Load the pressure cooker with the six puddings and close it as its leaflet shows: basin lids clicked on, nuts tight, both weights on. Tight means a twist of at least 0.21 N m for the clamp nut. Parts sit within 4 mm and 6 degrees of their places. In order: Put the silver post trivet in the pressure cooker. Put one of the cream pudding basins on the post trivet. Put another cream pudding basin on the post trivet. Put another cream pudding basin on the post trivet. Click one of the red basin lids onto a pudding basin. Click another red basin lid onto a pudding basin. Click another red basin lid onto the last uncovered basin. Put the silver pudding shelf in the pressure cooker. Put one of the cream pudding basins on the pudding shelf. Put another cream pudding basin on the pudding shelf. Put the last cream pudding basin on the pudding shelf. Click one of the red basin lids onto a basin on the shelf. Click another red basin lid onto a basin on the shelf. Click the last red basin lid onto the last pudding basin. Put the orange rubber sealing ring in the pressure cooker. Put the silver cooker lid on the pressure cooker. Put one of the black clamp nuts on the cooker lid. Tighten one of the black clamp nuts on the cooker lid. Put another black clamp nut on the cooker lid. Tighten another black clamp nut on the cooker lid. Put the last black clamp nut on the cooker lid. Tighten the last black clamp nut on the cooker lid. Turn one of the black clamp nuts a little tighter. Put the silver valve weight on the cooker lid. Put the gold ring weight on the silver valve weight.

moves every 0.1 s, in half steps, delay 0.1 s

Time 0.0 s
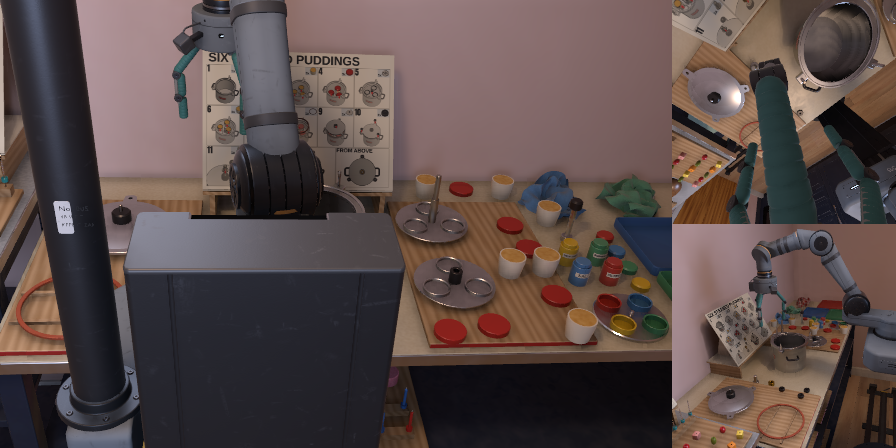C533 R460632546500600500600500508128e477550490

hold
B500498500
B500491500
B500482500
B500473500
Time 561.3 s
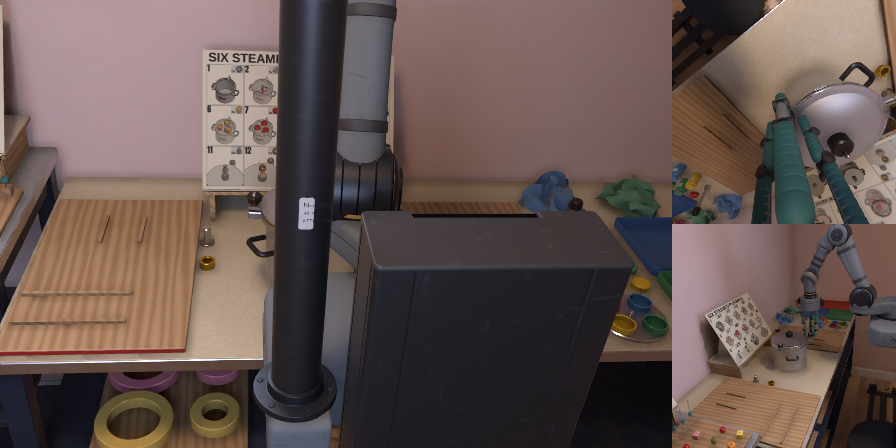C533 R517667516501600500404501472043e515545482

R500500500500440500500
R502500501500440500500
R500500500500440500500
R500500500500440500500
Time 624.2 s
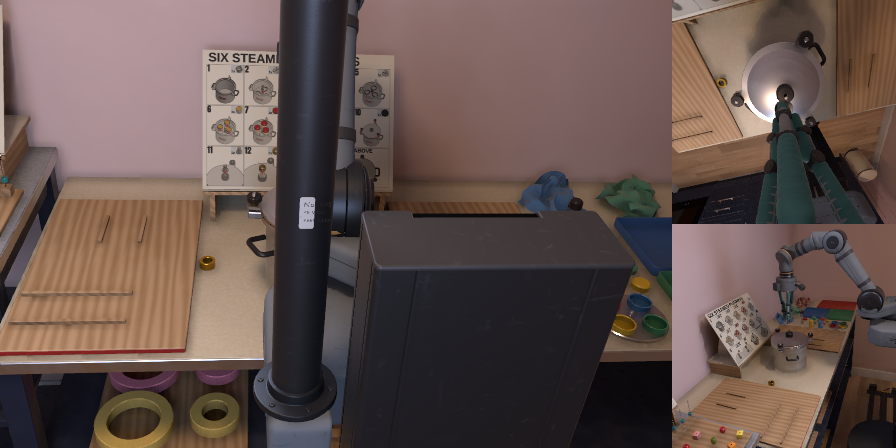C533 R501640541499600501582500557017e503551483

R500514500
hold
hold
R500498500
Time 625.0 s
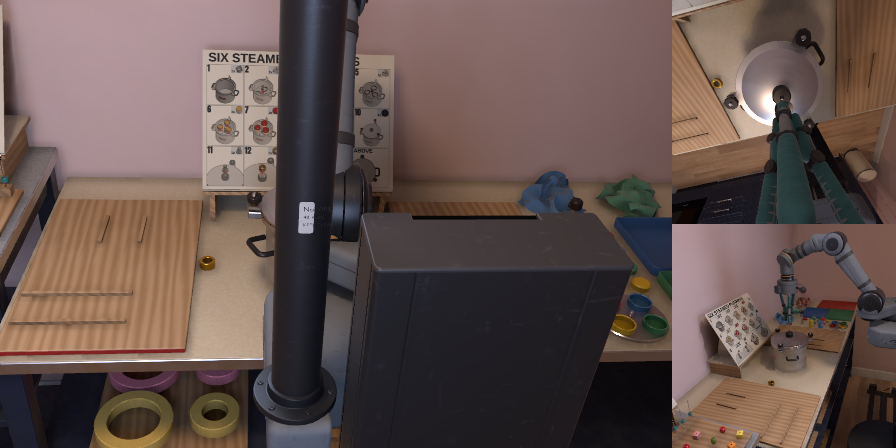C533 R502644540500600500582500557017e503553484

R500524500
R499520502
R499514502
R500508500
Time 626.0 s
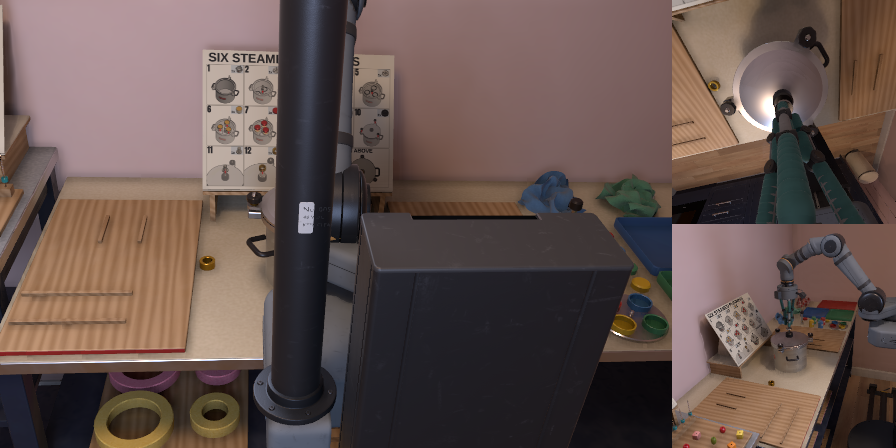C533 R502650541500600500582500557017e503555485

hold
R500504500
R500506500
hold
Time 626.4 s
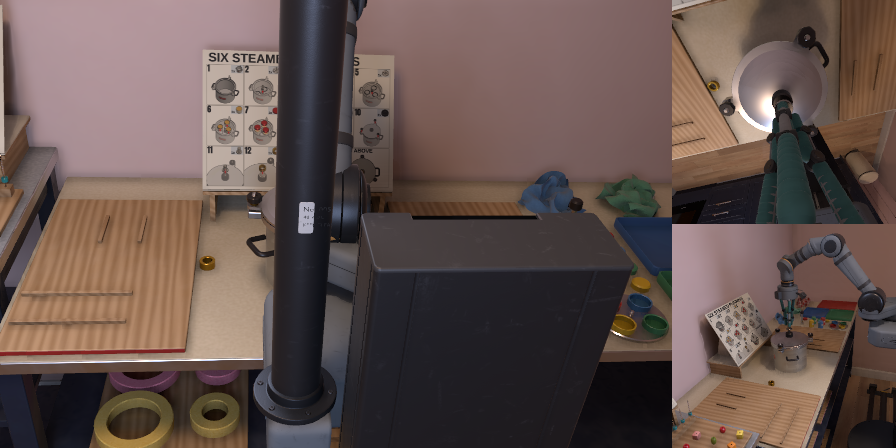C533 R502651540500600500582500557017e503555485

R500502500
R500504500
hold
R501504498
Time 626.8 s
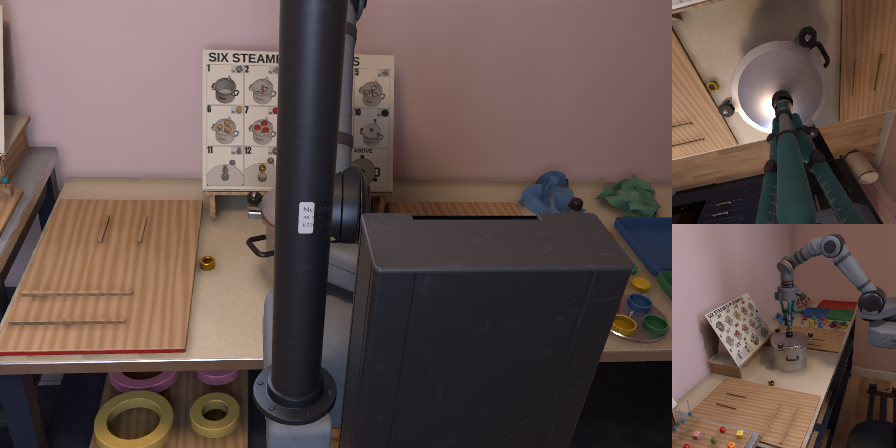C533 R502652540500600500582500557017e503556486

R501504498
hold
R500502500
R500504500
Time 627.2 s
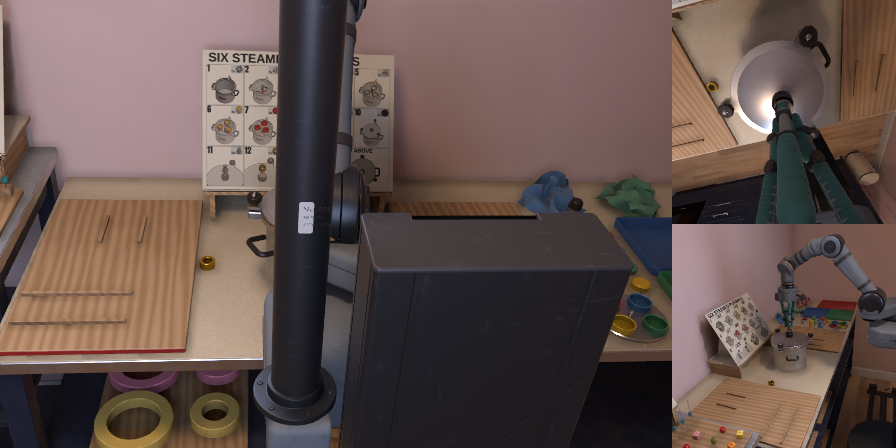C533 R502653540500600500582500557017e503556486

R500504500
R500504500
R500504500
R500504500
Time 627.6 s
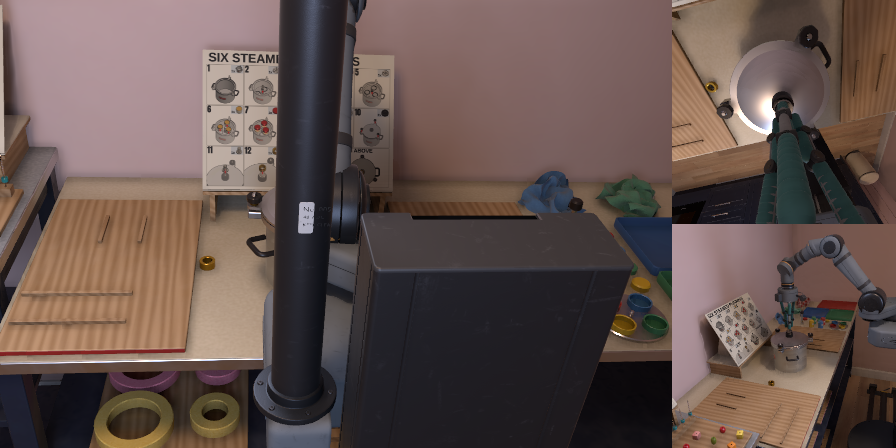C533 R502654540500600500582500557017e503556486

R500504500
R502506501
R502506501
R500504500
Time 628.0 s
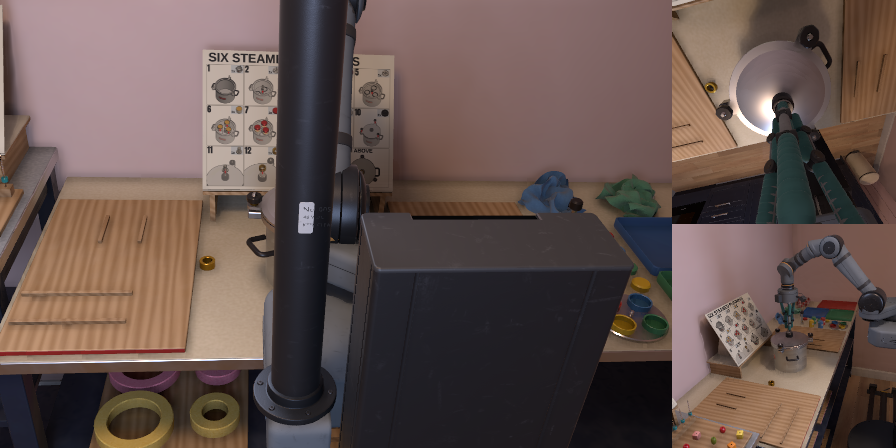C533 R502655540500600500582500557017e503557487

R500500500
hold
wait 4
R500500500500500500515
hold
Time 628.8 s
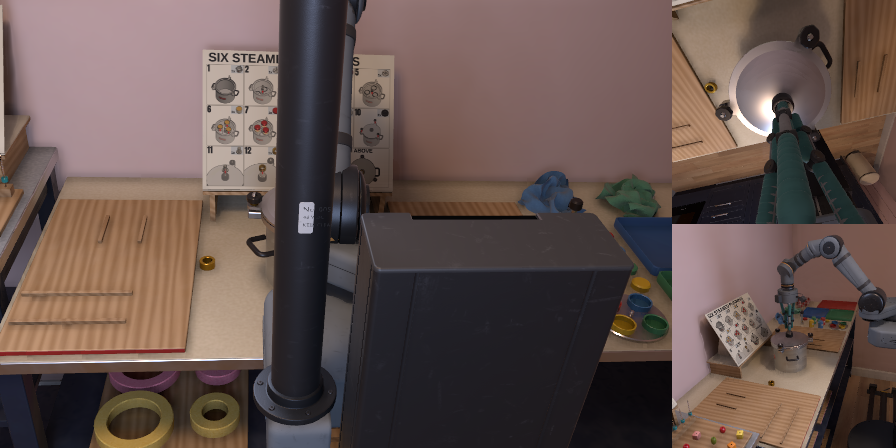C533 R502655540500600500582500557017e503557487

hold
hold
hold
hold
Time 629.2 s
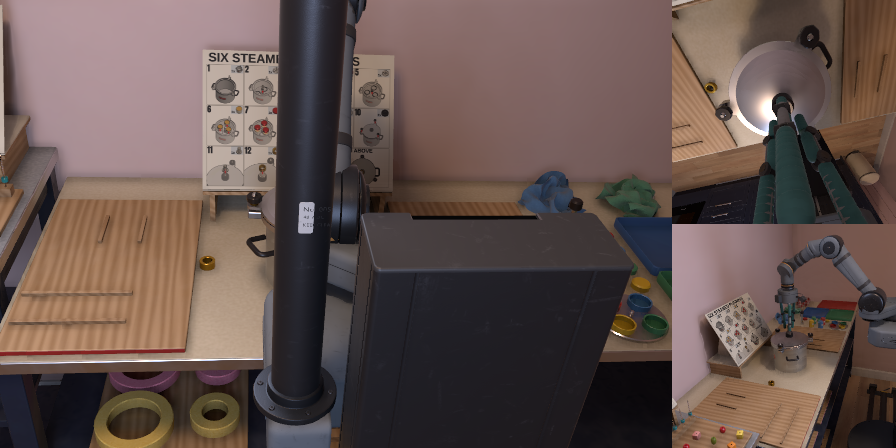C533 R502655540500600500582500557032e503557487

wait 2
R500484500
R500468500501500498507
R500458500
R491460500
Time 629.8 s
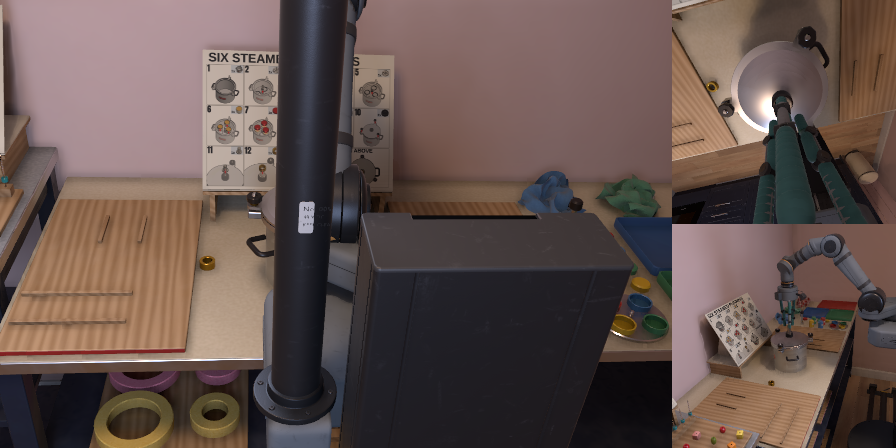C533 R502650540501600501582499557032e503555485

R469474501499494502500
R446490501500484500500
R428500503498480499500
R415506501498480499500
